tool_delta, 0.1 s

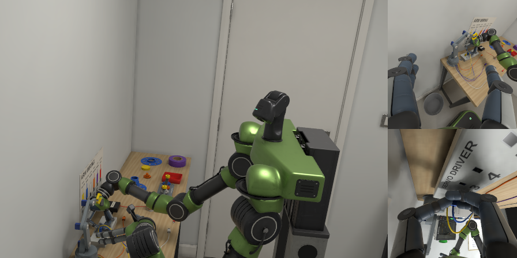R -325 1005 1589, 15 79 -59, 91 12 40, 0, tips 0 -9 127, 12 -3 128, -12 14 131. L -176 731 1183, -63 39 67, 67 -14 72, 126, tips 0 75 145, 12 -74 147, -12 -74 147. Base. Camera 1046, 3 30 95, 100 -9 0

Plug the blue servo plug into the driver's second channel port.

R504501507500500500500t500513491i500494495m500484492 L500500500 B500500500
